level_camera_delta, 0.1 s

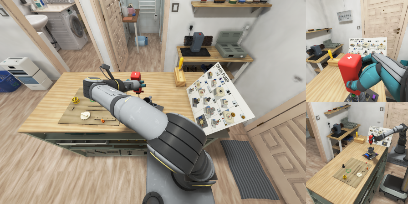R -81 371 399, 6 64 77, 100 0 -8, 36, tips 12 14 104, 20 62 105, 5 62 105. Base. Head 0 53. Camera 675, 0 80 60, 100 0 0

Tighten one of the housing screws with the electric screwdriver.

R496538496500500500485t503530491i498485496m500485495 B500500500 E501500
